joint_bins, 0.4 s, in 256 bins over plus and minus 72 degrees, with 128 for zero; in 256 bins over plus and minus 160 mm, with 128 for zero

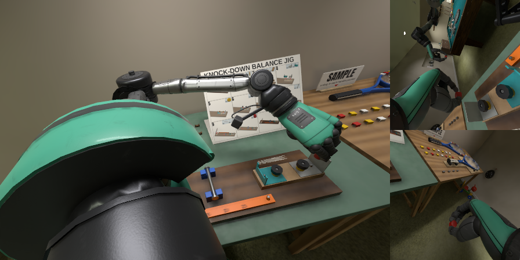R joints 95 68 -76 136 -114 79 -121, 435 -158 153, 0 0 -100, 98 18 0, 10, tips 15 33 124, 24 57 126, 6 59 125, -10 41 60, -22 40 55. L joints 82 89 -74 127 128 -43 -91, 431 179 146, 54 -27 -80, 22 96 -17, 5, tips 15 -32 124, 16 -59 125, 6 -44 66, -10 -42 59, -22 -41 53. Torso joints 230. Base. Head 66 36. Camera 97 80 442, 24 74 -63, 90 -41 -13

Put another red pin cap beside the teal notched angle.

128 128 128 128 128 128 128 0 128 128 128 128 128 128 128 128 128 128 128 128 128 128 128 126 139 127 137 138 125 113 0 128 129 129 128 127 128 128 128 128 128 128 129 128 129 129 128 128 128 128 128 128
